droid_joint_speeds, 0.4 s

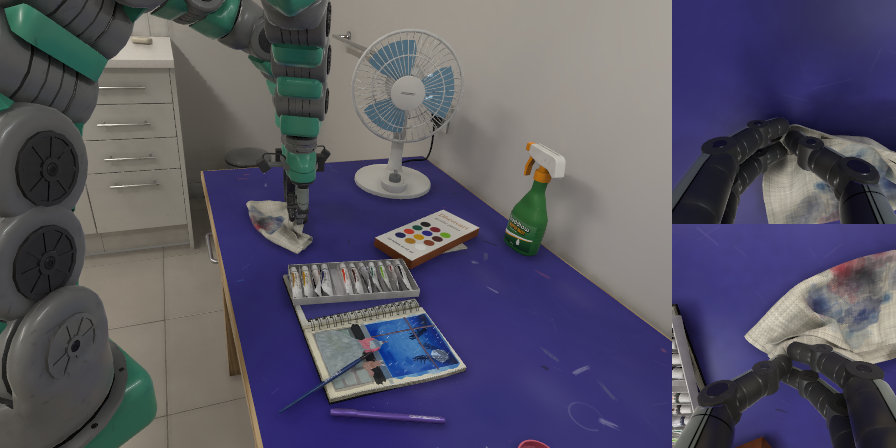R joints -26 11 19 25 -41 17 -19, 582 -108 62, 0 0 -100, 62 78 0, 0, tips 0 -2 144, 12 11 145, -12 2 147. L joints -40 19 17 15 -21 21 68, 689 3 18, 0 0 -100, -66 -75 0, 0, tips 0 9 146, 12 -4 148, -12 -4 147. Camera -11 -615 498, 71 50 -50, 60 -80 7

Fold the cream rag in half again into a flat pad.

[0.00, 0.00, 0.00, 0.00, 0.00, 0.00, 0.00, 1.00, 0.000, 0.000, 0.000, 0.000, 0.000, 0.000, 0.000, 0.000, 0.000, 0.00, 0.00, 0.00, 0.00, 0.00, 0.00, 0.00, 1.00, 0.000, -0.028, -0.013, 0.000, 0.023, -0.012, 0.000, 0.021, -0.010]
